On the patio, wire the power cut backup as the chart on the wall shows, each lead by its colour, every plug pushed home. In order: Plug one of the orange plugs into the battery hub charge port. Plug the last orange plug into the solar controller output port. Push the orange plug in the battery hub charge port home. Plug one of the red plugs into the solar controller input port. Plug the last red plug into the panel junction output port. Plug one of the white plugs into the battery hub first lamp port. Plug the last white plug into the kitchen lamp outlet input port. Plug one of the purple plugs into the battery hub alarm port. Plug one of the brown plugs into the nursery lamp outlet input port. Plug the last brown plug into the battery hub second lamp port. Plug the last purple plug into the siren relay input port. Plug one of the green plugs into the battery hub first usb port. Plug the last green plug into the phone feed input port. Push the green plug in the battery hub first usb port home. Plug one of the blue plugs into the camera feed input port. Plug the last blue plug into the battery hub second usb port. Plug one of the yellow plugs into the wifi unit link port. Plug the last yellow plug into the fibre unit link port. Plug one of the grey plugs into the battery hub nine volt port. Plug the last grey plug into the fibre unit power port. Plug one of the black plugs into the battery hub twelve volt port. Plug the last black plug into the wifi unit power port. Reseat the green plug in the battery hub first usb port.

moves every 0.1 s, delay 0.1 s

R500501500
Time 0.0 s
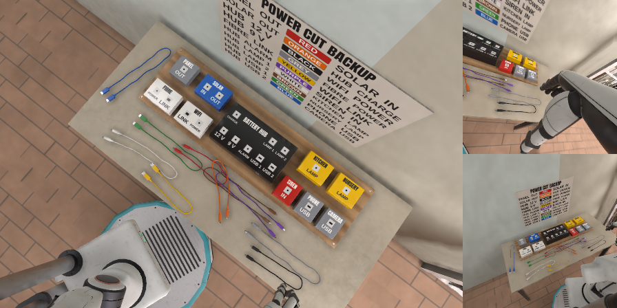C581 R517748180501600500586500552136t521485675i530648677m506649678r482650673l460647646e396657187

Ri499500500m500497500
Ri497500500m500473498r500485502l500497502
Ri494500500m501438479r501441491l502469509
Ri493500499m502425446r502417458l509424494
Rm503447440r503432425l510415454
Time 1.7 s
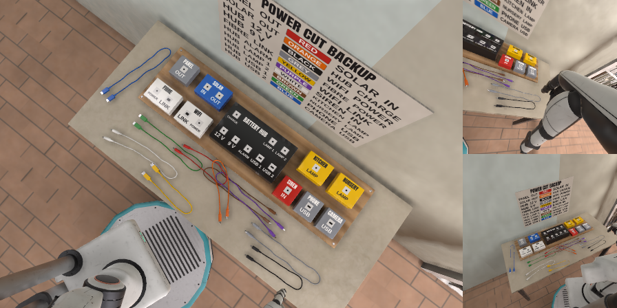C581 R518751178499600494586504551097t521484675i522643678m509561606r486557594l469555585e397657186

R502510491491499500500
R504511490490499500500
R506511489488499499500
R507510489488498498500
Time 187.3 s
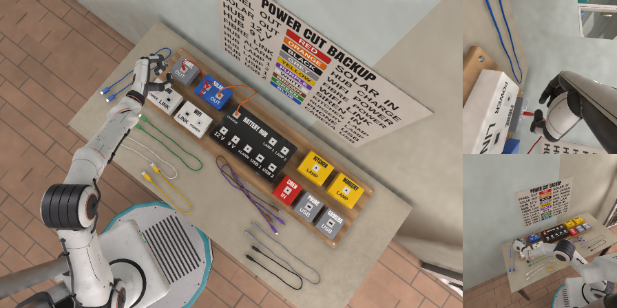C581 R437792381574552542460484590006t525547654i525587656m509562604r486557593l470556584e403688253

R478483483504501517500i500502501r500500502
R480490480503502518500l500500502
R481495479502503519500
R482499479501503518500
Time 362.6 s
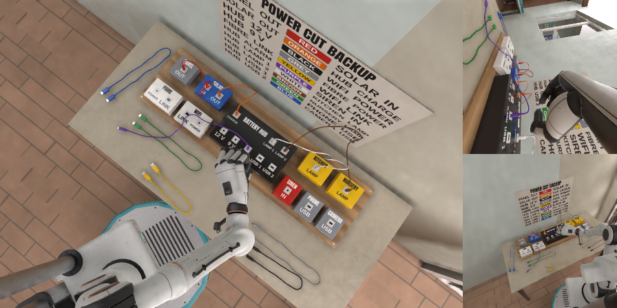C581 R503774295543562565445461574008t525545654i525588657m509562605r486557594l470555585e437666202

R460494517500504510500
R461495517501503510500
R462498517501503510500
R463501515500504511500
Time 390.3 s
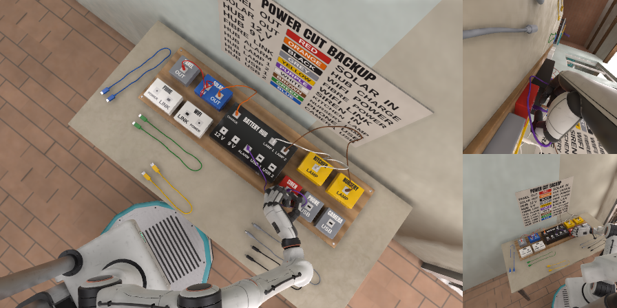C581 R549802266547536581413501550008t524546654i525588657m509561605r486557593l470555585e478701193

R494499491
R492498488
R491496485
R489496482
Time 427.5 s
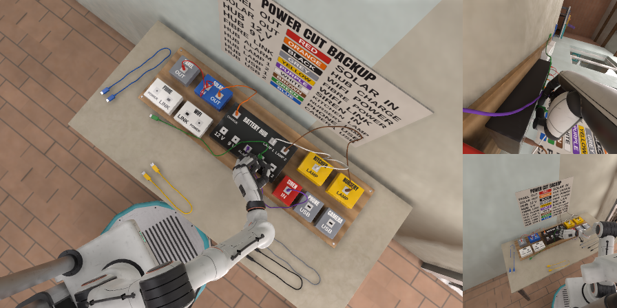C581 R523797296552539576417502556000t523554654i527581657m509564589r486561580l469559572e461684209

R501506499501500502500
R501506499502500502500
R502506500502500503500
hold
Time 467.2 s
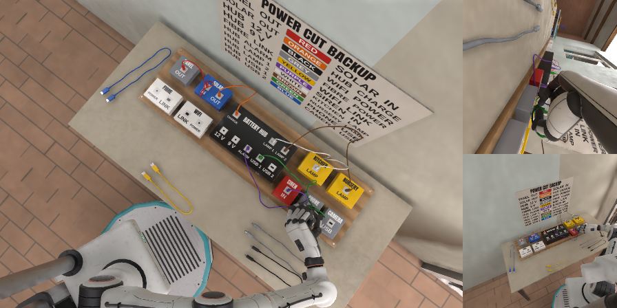C581 R569803250548542577417493555000t524550655i526580658m509564589r486561579l469559572e484714185

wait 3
R499501501t503515493i503485491
Rt501507497i501493496
R500500501t500499500i500501500
R500498502
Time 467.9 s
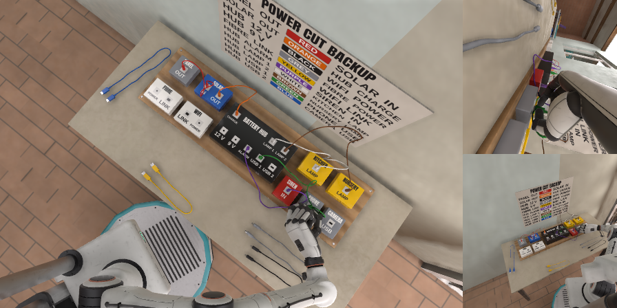C581 R569803250548542577417493555000t524551654i526580657m509564589r486561579l469559572e484713185

R502497503t500498500i500502500
R503497505t500497500i500503500
R504499506501500500500t500495500i499505500
R505499506t500493500i499509499m500498507r500500504l501498505
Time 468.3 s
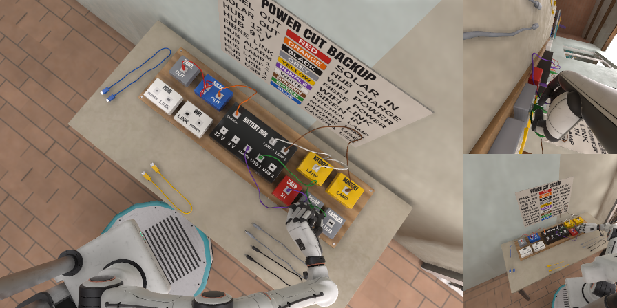C581 R570802251547542577417493555003t524548655i526582657m509564589r486561579l469559572e484713185

Rt500494500i499507499m500497510r500498505l500498504
Rt501499500i500503499m500498510r500497510l501497508
Rt500502500i500499500m500500508r500499506l500499505
R500501500t500503500m500501506r500500505l500500504
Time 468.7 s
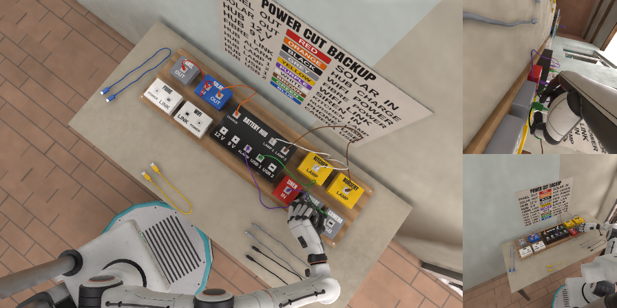C581 R571801253547541578417493555012t524542654i525590656m509561599r486558586l469557578e485715186

Rr500500503l500500502
Rr500499504l501500502
Rt500502500i500497500r500499503l501499503
R499501499t500504500i500495500
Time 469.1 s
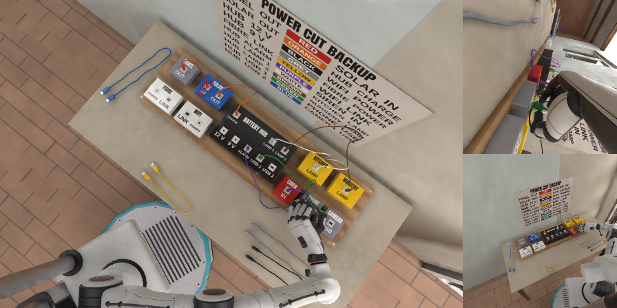C581 R571801253547541578417493555009t524545654i525589657m509561605r486558592l469556582e485715186

Rt500504500
Rt500503500i501495500
Rt500503500i501495500
Rt500498500i500499500
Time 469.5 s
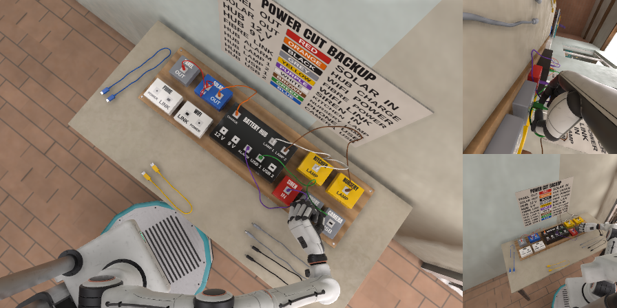C581 R571801253547541578417493555003t524548655i525584657m509561605r486557594l470555584e485715186

Rt501505498i501494497m500500499r500500498l500500499
Rt501512494i502488493m500500496r500500496l501500496
Rt502517492i503484491m500500495r500500496
Rm500500495r500500496l501501496
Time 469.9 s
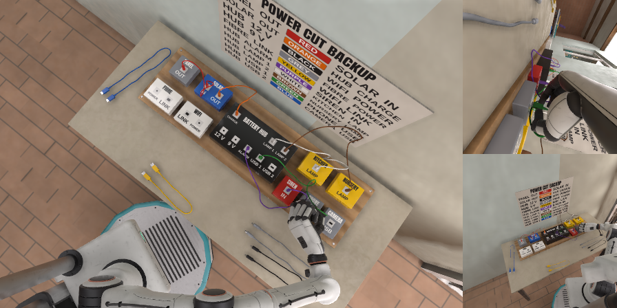C581 R571801253547541578417493555001t524549654i526581656m509562603r486557592l470555583e485715186

Rm500500495r500500496l501501496
Rm500500496r500501496
R499501499m500500496r500501496l500501497
Rm500500496r500501496l500501497
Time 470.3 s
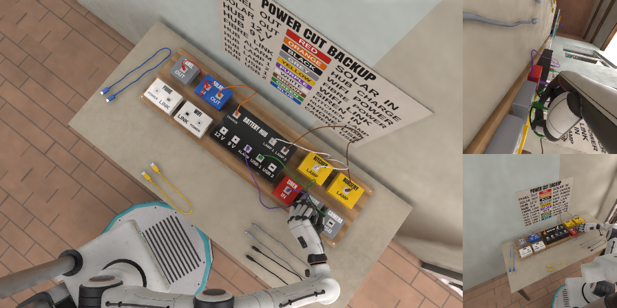C581 R571801253547541578417493555000t524550654i526581656m510562596r486557586l471557578e485715186

Rm500500496r499501496l500501497
Rm500501496r499501496l500501497
hold
Rm500502498r500502498l499501498
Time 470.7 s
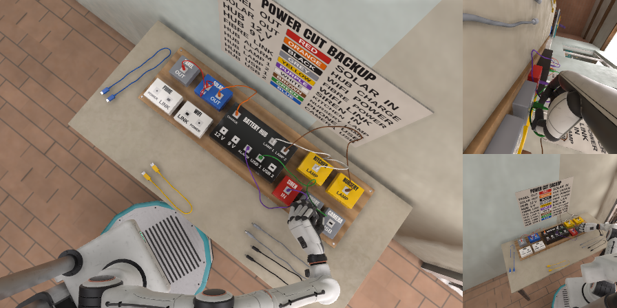C581 R571801253547541578417493555000t524550654i526581656m510562591r486558581l470558574e485715186

hold
hold
R500504500
R500506499
R499508499
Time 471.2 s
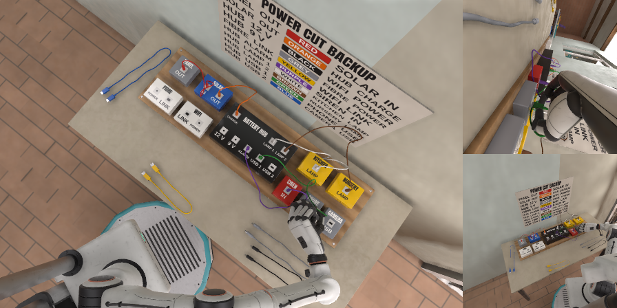C581 R571802253548541578417493555001t524551653i526581656m510564589r486560580l468559572e485715186

R499508499
hold
R500506500
hold
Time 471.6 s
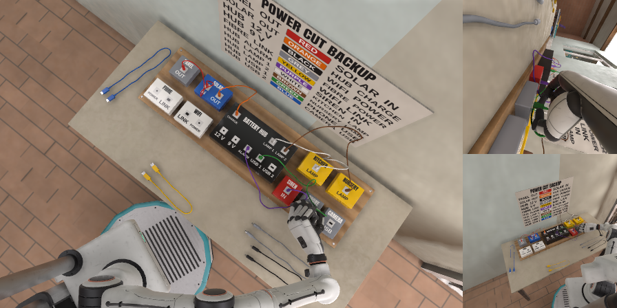C581 R571803253547541578417493555001t524551653i526581656m510564589r486560580l468559572e485716186

R499506499
R499507499
hold
hold
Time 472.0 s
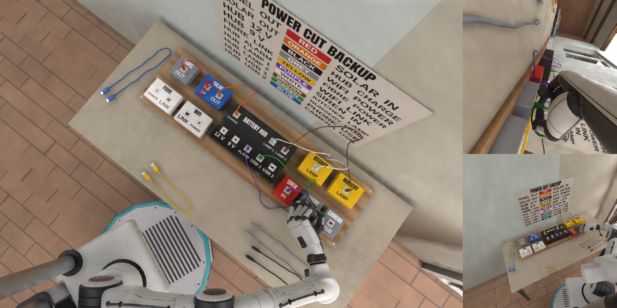C581 R571803253548541578417493555000t523551653i526582656m510564589r486560580l468559572e485716186

R500507499
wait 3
R499507499
hold
R500507499
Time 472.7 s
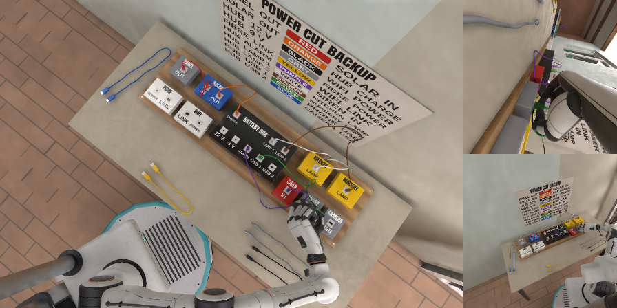C581 R571803253548541578417493555000t522551653i526582656m510564589r486560580l468559572e485716186

hold
hold
R500501500t504512495i503486493m500500501r499501501l501500501
Rt503504499i501494497m499498507r500499505l501500504
Rt502496501i500504500m499497511r500497512l502497510
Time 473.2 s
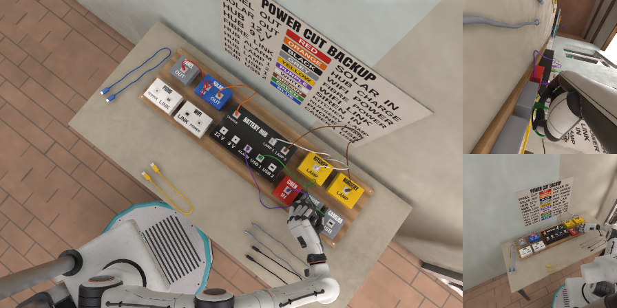C581 R571803253547542578417493555000t523551653i526582656m510564589r486560580l468559572e485716186

Rt501492502i498508501m500500509r500499508l501498506
Rt501492502i499508500m500501506r500499503l500499503
Rm500501505r500500503l500500502
Ri500501500r500499504
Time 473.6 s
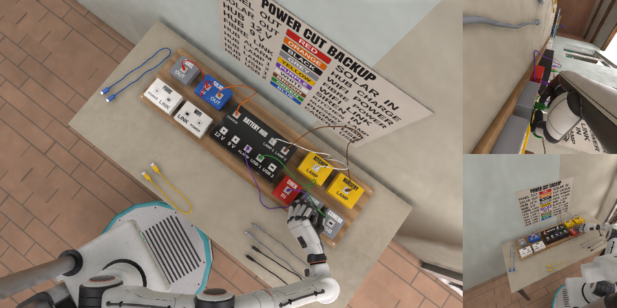C581 R571803253547541578417493555010t524545655i525589657m509562601r486558589l469557580e485716186

Ri500499500r500500503l500500502
Rm500500502r500499502l500500502
R499501499t500501499
R498500497r500500501l501499501
